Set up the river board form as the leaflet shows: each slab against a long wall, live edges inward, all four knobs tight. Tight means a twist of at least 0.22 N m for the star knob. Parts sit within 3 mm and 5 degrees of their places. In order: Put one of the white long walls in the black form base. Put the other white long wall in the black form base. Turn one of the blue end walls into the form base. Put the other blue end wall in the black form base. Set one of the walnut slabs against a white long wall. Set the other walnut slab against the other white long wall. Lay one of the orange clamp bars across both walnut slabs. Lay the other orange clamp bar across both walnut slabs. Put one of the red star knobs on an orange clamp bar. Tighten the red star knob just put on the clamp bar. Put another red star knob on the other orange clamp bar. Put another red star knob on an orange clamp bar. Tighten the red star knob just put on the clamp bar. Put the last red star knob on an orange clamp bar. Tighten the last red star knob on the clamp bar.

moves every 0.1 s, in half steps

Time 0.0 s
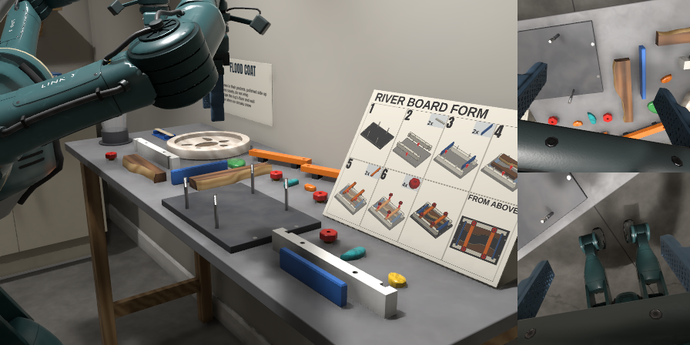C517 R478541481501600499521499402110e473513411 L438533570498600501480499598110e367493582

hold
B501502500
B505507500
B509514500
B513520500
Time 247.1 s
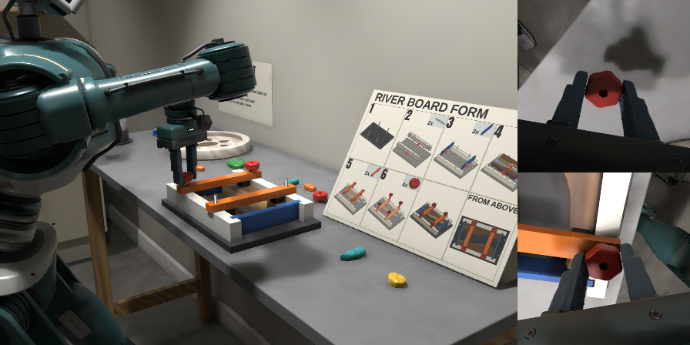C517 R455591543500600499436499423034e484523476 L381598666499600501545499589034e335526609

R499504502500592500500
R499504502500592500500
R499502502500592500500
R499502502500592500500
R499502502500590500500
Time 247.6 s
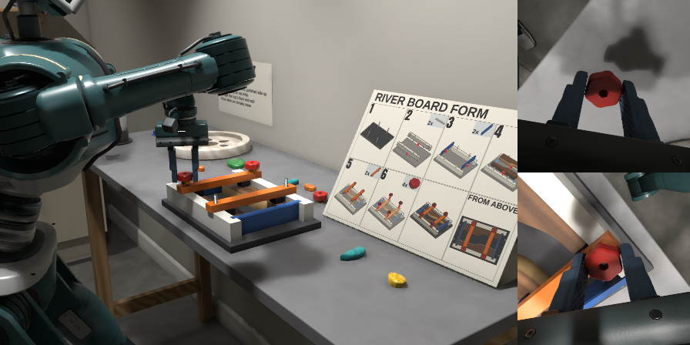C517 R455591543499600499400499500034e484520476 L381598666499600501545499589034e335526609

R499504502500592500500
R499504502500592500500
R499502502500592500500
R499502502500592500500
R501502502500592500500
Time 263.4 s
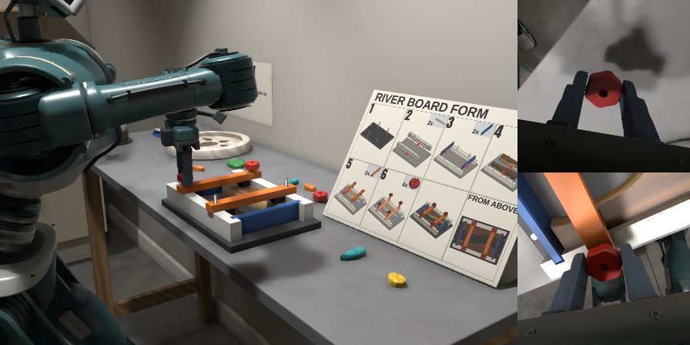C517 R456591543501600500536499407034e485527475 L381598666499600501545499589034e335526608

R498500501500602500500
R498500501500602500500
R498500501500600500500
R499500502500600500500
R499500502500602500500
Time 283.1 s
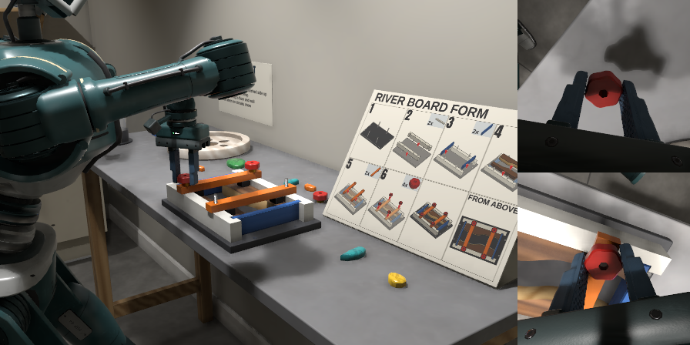C517 R455592543499600500412499547033e484522476 L381598666499600501545499589034e335526608

R500500500500576500500
R500500500500576500500
R500500500500576500500
R500500500500576500500
R500500500500576500500
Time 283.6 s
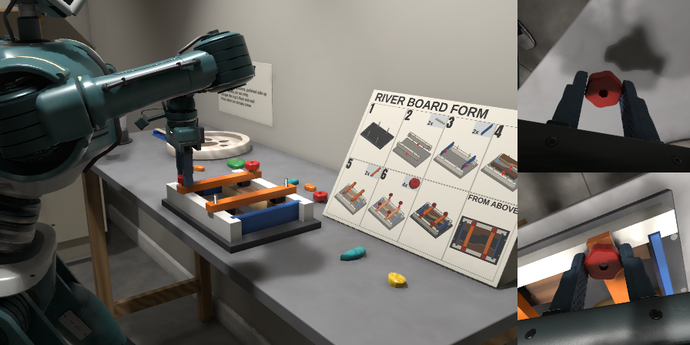C517 R454592543499600500465499594033e483520476 L381598666499600501545499589034e335526608

R500500500500578500500
R500500500500578500500
R500500500500578500500
R500500500500578500500
R502500499500480500500
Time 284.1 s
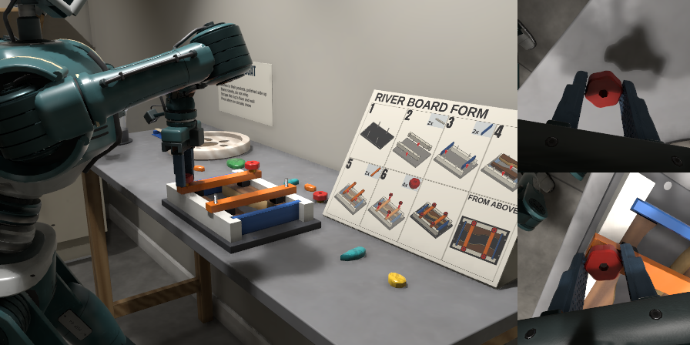C517 R454592544500600501535499594035e482516476 L381598666499600501545499589034e335526608

R502500499500448500504
R500500500
R500500500501496498504
hold
R500500500500500500518
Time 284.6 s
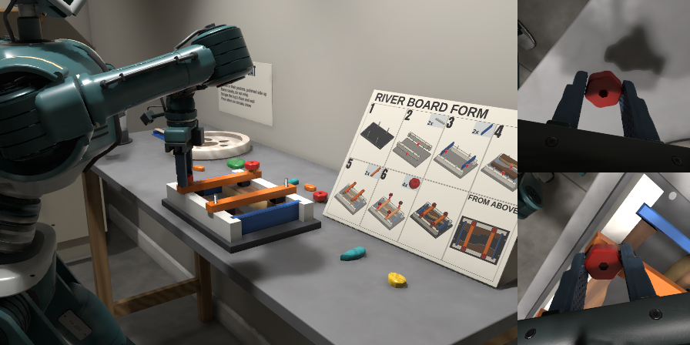C517 R454592544500600501514499599033e482517476 L381598666499600501545499589034e335526608

hold
hold
hold
hold
hold
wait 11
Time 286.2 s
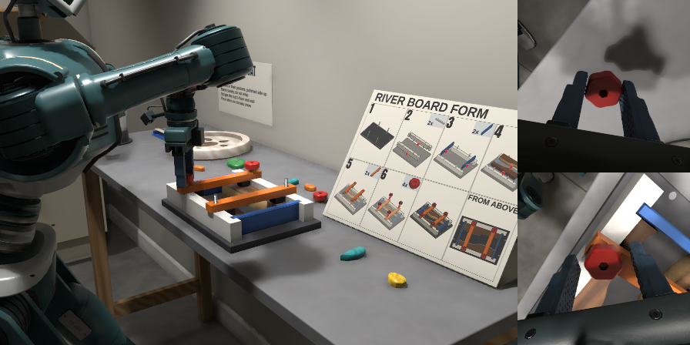C517 R454592544499600501514499599051e482517476 L381598666499600501545499589034e335526608

R500500500500492500500
R500500500500470500500
R500500500500450500500
R500500500500440500500
R500500500500438500500
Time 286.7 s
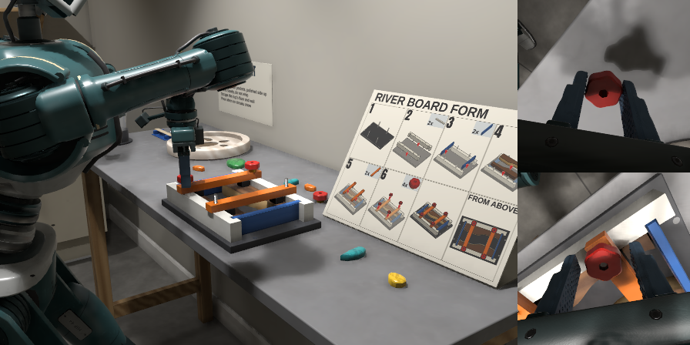C517 R454592543499600501481499598051e483519476 L381598666499600501545499589034e335526608

R500500500500440500500
R500500500500440500500
R500500500500440500500
R500500500500440500500
R500500500500446500500
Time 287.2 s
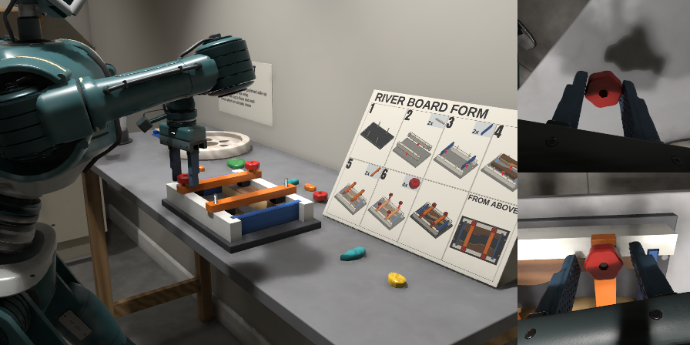C517 R454592543499600500427499568051e484521476 L381598666499600501545499589034e335526608

R500500500500470500500
hold
R500500500500500500500
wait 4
R500500500500500500494
hold
hold
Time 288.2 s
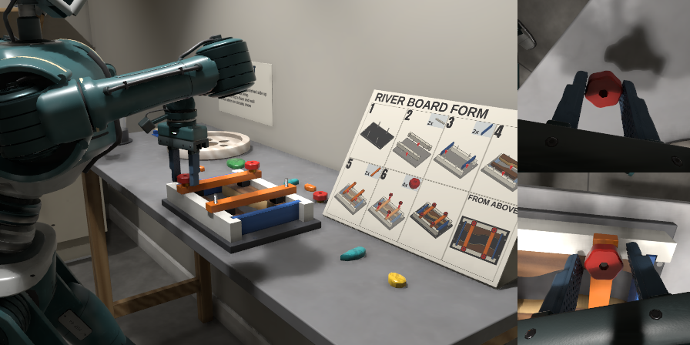C517 R454592543499600500422499562045e484522476 L381598666499600501545499589034e335526608

R500500500500500500494
hold
R500500500500500500494
hold
R500500500500500500494
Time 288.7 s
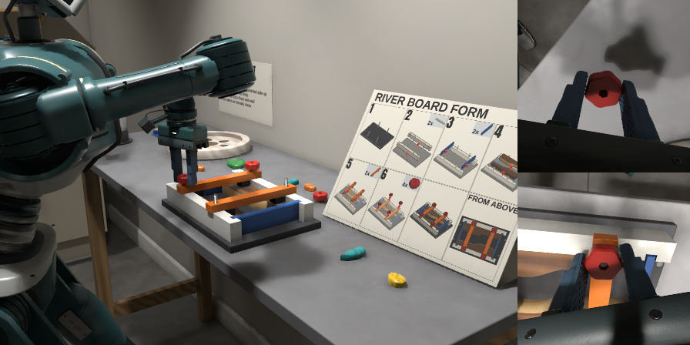C517 R454592543499600500422499562034e484522476 L381598666499600501545499589034e335526608

hold
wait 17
R500500500500502500500
R500500500500510500500
R500500500500520500500
R500500500500522500500
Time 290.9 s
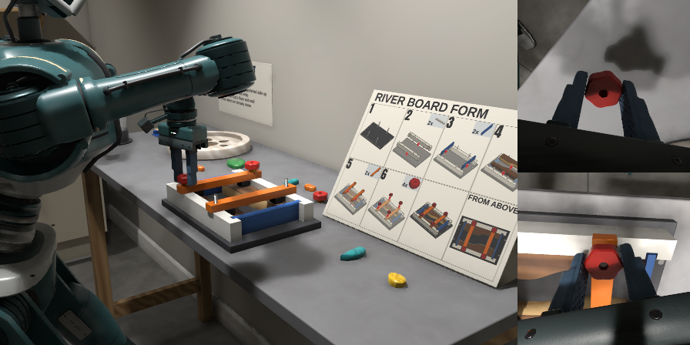C517 R454592543499600500424499565034e484522476 L381598666499600501545499589034e335526608

R500500500500492500500
hold
hold
hold
hold
R500500500500498500518
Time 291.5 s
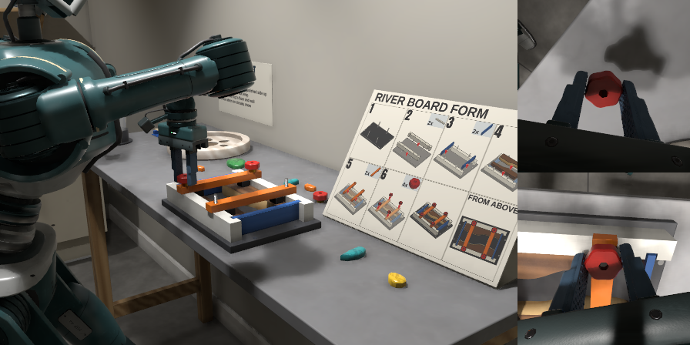C517 R454592543499600500424499564033e484522476 L381598666499600501545499589034e335526608

hold
hold
hold
hold
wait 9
R500492500
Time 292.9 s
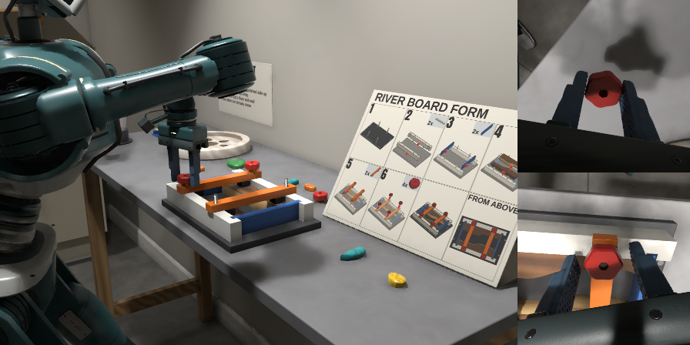C517 R454592543499600500423499564051e484522476 L381598666499600501545499589034e335526608

R500484500
R500472500
R502460499
R508448490
R515444479
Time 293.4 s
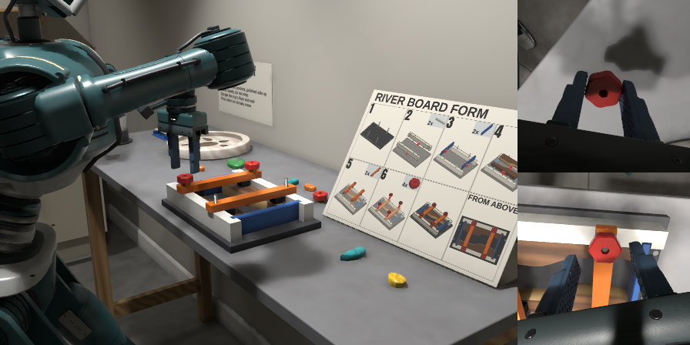C517 R455583542499600500423499564051e484518474 L381598666499600501545499589034e335526608

R527456460 L500494500
R537474445 L500486500
R541484437500496500500 L501474498500498500500
R543490437500488500500 L503464497500494500500
R543494437500480500500 L507454496500488500500
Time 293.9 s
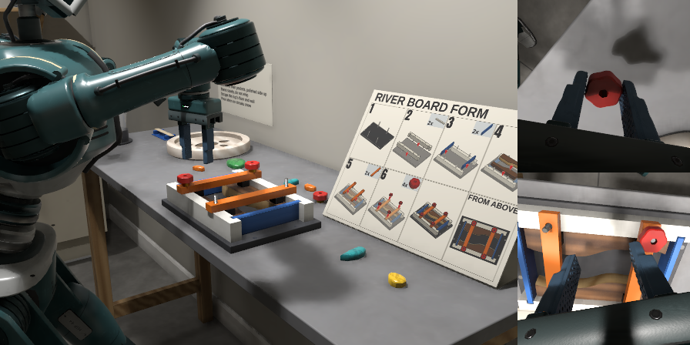C517 R465575528499600500420499560051e488514456 L381593665499600501543499590034e335525608

R545496434498472501500 L514446492500484500500
R543494435498468501500 L530448482500478500500
R541492437500466500500 L548458471500474500500
R541492437500466500500 L562472461500472500500
R543494437498466501500 L573486454498470501500
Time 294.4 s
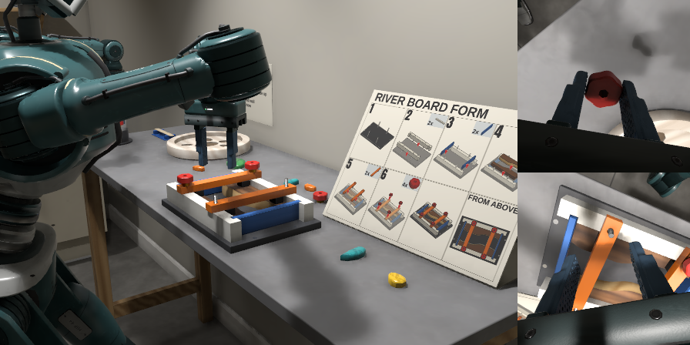C517 R477573510499600500406499534051e489517436 L391581659499600502523499597034e336521608

R543494437498464501500 L577494448498468501500
R543492437500464500500 L579496448500468500500e526504526
R542492433499466498500 L582496449500468500500
R542494433499466498500 L584496449499468498500
R545494434500466500500 L582496449499468498500
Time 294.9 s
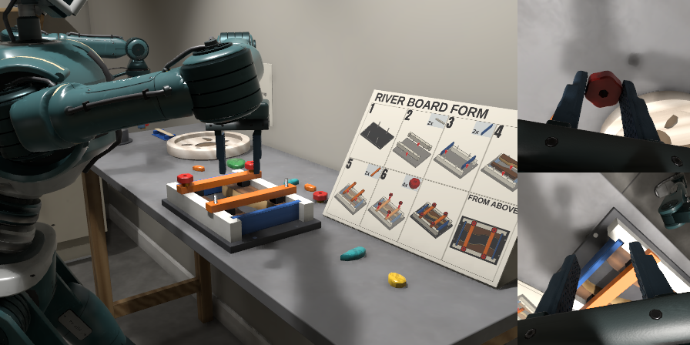C517 R488571492500600500400500502051e486521417 L413580644498600501493499600034e345521616

R545492436500464500500 L579494448500468500500
R543492437498464501500e476504448 L579494448500468500500
R541492437498466501500 L579496448499466498500
R540492440500466500500 L578498444498466499500
R538494442500464500500 L575498441498468501500
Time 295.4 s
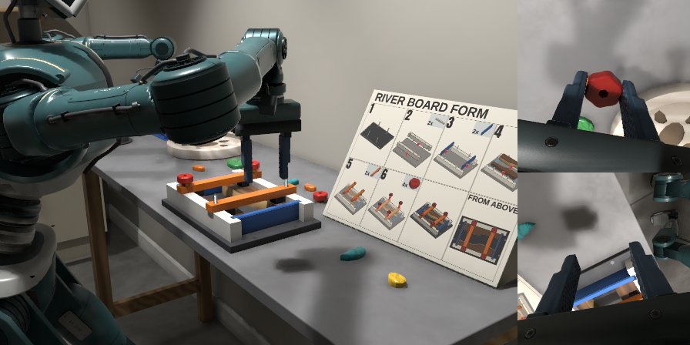C517 R500569474499600499405499469051e479523403 L434578629499600500463499593034e361526626

R535496451500466500500 L573498439500468500500
R529496461499470498500 L571498440500468500500
R519496472498478499500 L568500436500468500500
R512496482498486501500 L567500434500466500500
R504498493500492500500 L567498432499466498500e595536508
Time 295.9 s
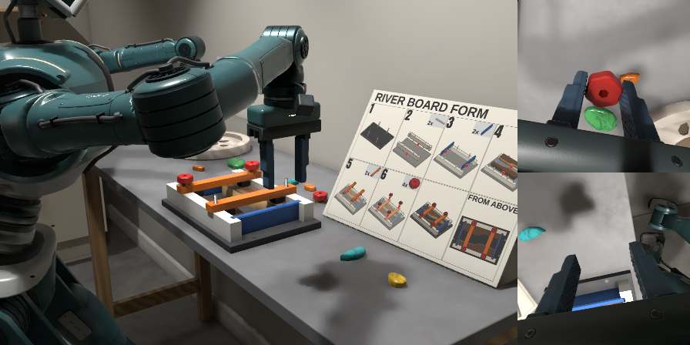C517 R507568464500600499416499446051e476525398 L454578610498600500436499577034e385537633

R501500498 L566498431499468498500
L563498427500468500500
L561500426500468500500e598528486
L560502424500468500500
L560502422500468500500e594510473
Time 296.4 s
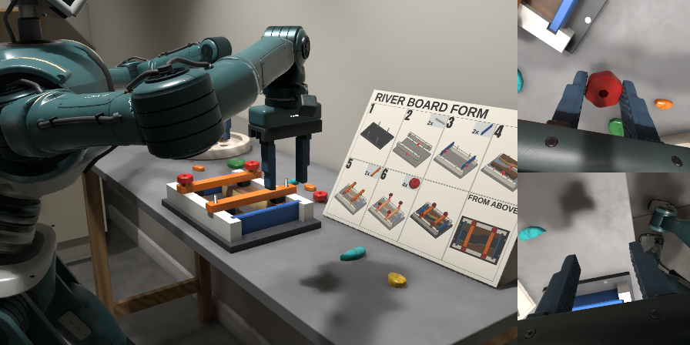C517 R507568464500600499416499445051e476525397 L471578590498600499416499554034e413546630

L557502421499468498500e585490471
L556500421499468498500e582482466
L554500422499468498500e578480460
L554498423500468500500e575478457
L554500423498468501500
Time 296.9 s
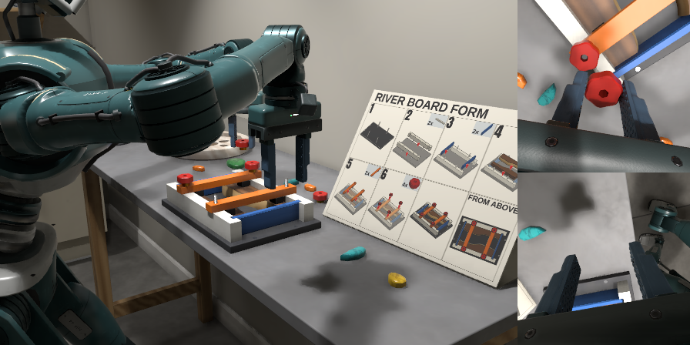C517 R507568464500600499416499446051e476525397 L486578570498600499404499529034e436541620

R500500500 L554500422499468498500
L555500425499470498500
L551502428499474498500
L548502433499478498500
L545502436500482500500
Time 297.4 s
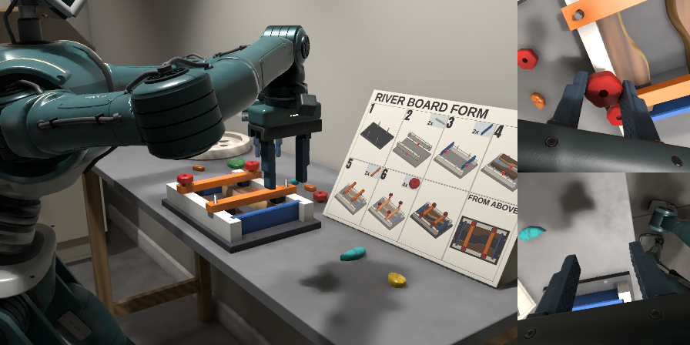C517 R507568464500600499416499446051e476525397 L501578549499600499400499502034e454541603

L538504442500486500500e537490447
Re499494498 L535510451499492498500
L523520469
L510530485
L504526493
